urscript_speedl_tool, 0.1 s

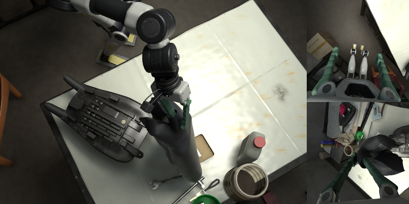R 80 1016 268, 26 86 -45, -81 44 37, 1. L 159 1148 1114, 0 100 0, -28 0 -96, 124. Camera 1541, 0 95 31, 100 0 0

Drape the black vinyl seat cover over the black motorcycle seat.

speedl(in_tool([-0.003, -0.041, 0.015, 0.00, 0.00, 0.00]), a=5) # right
rq_move(255) # right
speedl(in_tool([0.000, 0.000, 0.000, 0.00, 0.00, 0.00]), a=5) # left
rq_move(0) # left
